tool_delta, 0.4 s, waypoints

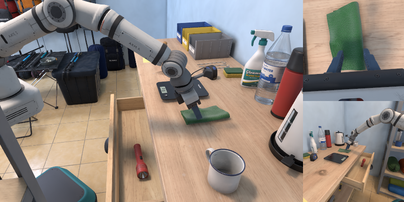R 158 463 651, 41 91 11, 16 5 -99, 46. Camera 665, -1 54 84, 100 2 0

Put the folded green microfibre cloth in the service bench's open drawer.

R490516494509494503501
